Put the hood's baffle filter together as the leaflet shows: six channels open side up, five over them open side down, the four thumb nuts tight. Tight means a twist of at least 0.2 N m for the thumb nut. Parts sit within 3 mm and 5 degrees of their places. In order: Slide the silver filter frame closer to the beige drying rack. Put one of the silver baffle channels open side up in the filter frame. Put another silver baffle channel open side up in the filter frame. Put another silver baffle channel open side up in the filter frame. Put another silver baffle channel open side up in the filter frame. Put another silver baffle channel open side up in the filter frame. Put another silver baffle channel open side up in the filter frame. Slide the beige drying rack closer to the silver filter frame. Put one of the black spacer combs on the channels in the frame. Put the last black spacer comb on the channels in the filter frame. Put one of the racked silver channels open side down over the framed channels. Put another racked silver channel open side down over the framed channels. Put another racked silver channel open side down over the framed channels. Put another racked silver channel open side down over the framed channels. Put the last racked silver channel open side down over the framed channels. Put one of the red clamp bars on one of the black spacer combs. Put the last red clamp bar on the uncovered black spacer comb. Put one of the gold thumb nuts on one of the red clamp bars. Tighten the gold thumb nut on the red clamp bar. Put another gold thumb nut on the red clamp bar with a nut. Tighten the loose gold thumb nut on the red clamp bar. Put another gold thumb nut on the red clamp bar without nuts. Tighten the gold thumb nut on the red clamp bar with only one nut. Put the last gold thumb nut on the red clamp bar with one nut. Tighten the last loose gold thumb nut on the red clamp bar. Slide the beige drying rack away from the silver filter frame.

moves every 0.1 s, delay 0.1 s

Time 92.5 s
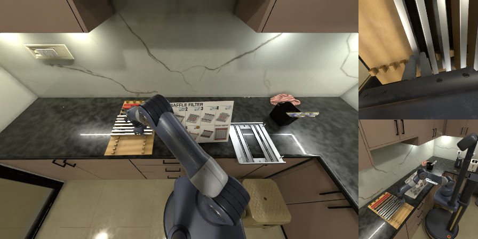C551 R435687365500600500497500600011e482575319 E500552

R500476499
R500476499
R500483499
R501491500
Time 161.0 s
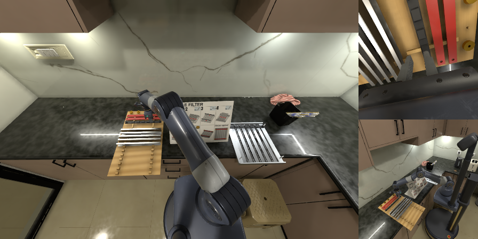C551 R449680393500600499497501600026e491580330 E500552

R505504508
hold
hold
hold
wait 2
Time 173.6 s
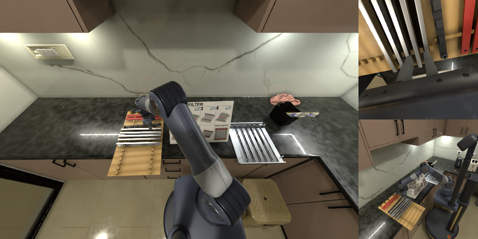C551 R451674374501600500490500600026e493564321 E500552

R503518529
R504512516
R503506506
R502501502
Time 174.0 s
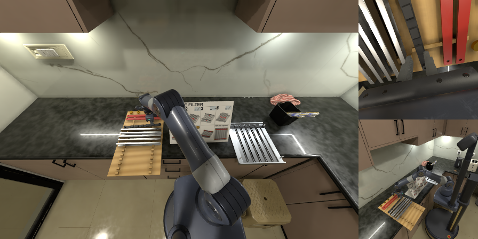C551 R451682387500600500490500599026e492577329 E500552

hold
R501499499
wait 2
R502499499
R503498498
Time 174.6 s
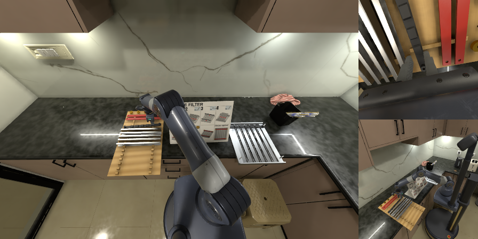C551 R451683388500600501490499599026e492577329 E500552

hold
hold
hold
R497507500
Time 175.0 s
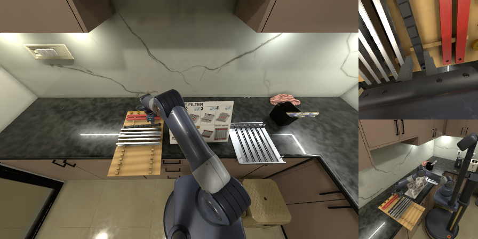C551 R452682388500600501490499599026e492577329 E500552

R493514500500499500500
R495516500
R499512500
R501506499
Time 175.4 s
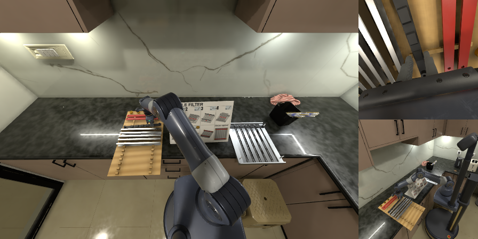C551 R449687388500600500489500599026e490581330 E500552

R501501499
hold
R501499499500500500474
hold
hold
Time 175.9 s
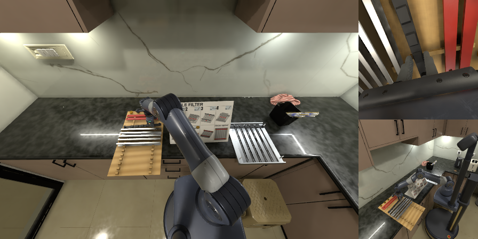C551 R449689388500600500489500599022e490583331 E500552

hold
hold
hold
R501494499
R501485499
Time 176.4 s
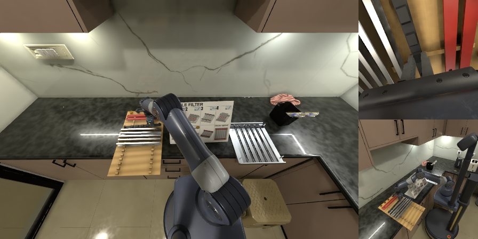C551 R450689388500600500489500599015e490583331 E500552

R500479499
R501479499
R501485499
hold
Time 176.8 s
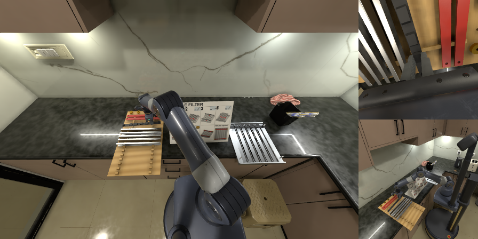C551 R449681388500600501489499599015e491578329 E500552

hold
hold
R499495489
R498490476
R498483462500501501500
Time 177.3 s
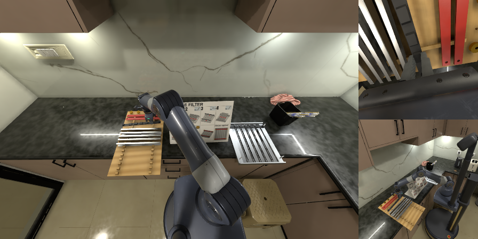C551 R449681387501600500489500599015e491576328 E500552

R500479453
R504478448
R510480448499501500500
R520483450
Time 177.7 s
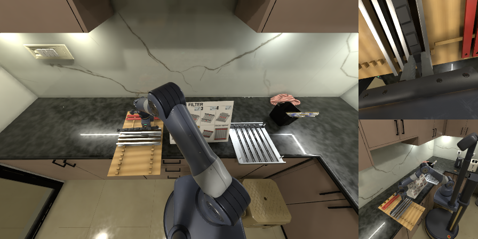C551 R449673368500600501490499599015e492560317 E500552

R529485454499501500500
R538486459
R545488466500501499500
R550491475
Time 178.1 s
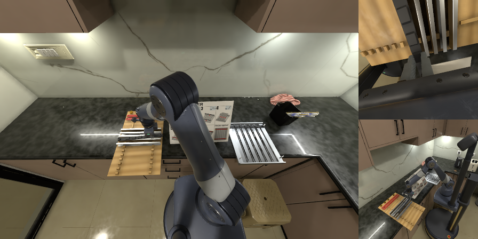C551 R461666348499600500491500600015e500545305 E500552

R552495483499501500500
R555498487
R556499488500501500500
R555500491
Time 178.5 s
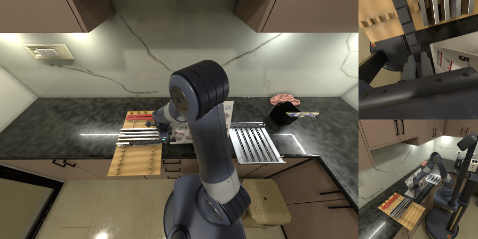C551 R480664340500600500493500600015e513536299 E500552

R555502493
R556502495
R556502496500501499500
R557503498
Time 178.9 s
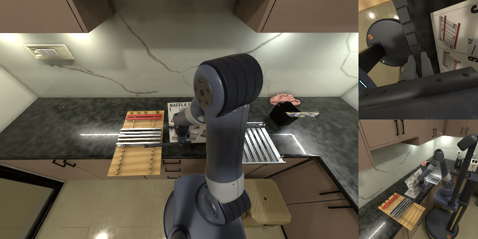C551 R507664336499600500493500600015e524532298 E500552

R557504498
R556503498
R556503498
R558503497
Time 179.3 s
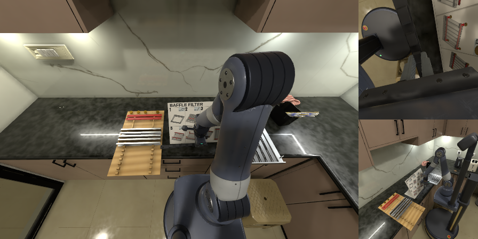C551 R528666334499600500494500600015e536531298 E500552

R558502496
R558502496500501499500
R558504497
R557505496
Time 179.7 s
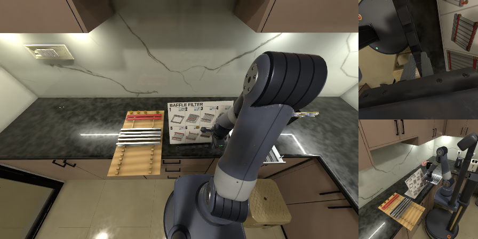C551 R556667333499600500495500600015e548531299 E500552

R556504496
R556504496
R556505497
R557505498
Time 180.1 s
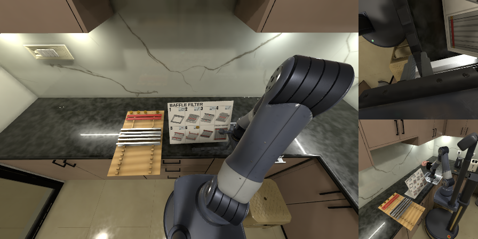C551 R580669331499600500495500600015e562534299 E500552

R558505498500501499500
R558506497
R558507497
R556506497
